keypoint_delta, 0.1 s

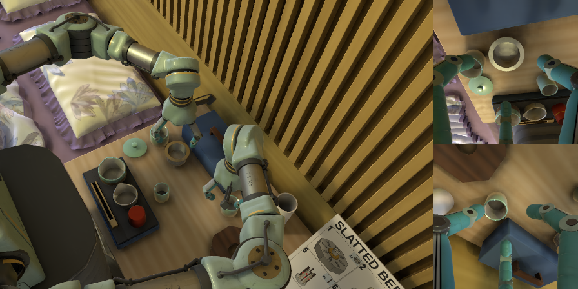R 138 861 440, 0 100 0, -71 0 71, 63, tips 0 -40 147, 34 20 146, -34 19 146. L -2 848 614, -1 100 0, 82 1 -58, 91, tips 0 54 147, 46 -27 147, -46 -27 147. Camera 1741, 11 82 57, 99 -13 0

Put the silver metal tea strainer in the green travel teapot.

R516500504494501489504501510t500500500i500500500m501500500 L501529500501499499501500499t500500500i500500500m500500500
